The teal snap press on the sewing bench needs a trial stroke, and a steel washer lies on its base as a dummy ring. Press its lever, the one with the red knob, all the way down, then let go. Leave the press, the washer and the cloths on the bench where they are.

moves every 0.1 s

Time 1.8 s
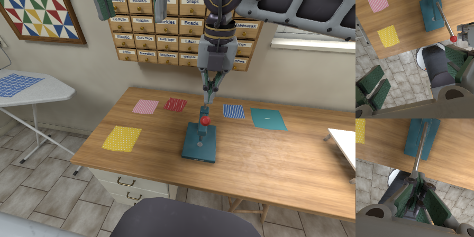C544 R521564340500600500598500480000e606519288 L475518347501600500598499480112e395507307

hold
hold
R501497498
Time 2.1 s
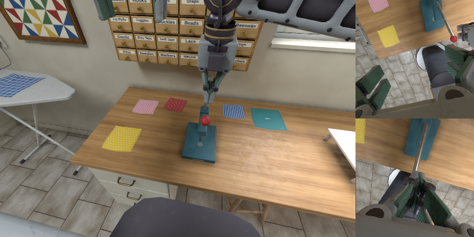C544 R521564340500600500598500480000e607519288 L475518347501600500598499480112e395507307

R501497497
hold
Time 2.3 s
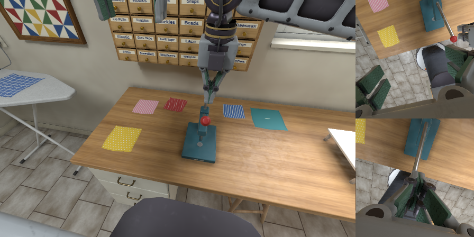C544 R521564340500600500598500480000e607519288 L475518347501600500598499480112e395507307

hold
R500500498
R499506493
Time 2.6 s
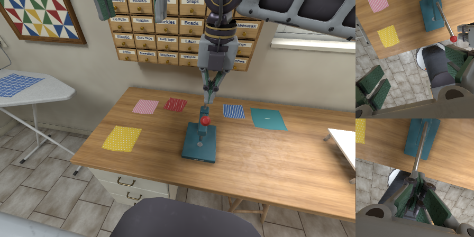C544 R521564339500600500598500480000e607519288 L475518347501600500598499480112e395507307

R498513487
R498519483
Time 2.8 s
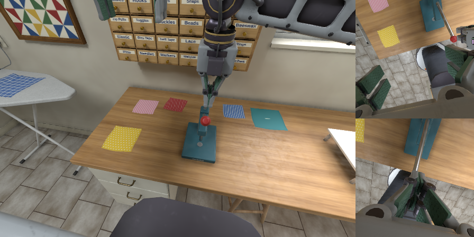C544 R521567337500600500598500480000e608520288 L475518347501600500598499480112e395507307

R498522481
R498524480
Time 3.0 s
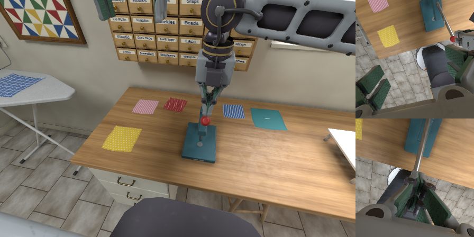C544 R520570334500600501598500480000e609522288 L475518347501600500598499480112e395507307

R497524481e505506499
R497524482
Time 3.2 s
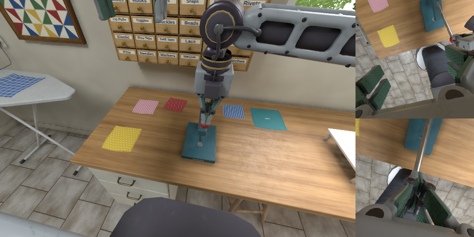C544 R519577329500600501598500480000e611523287 L475518347501600500598499480112e395507307

R497525484500501500500
R498527486
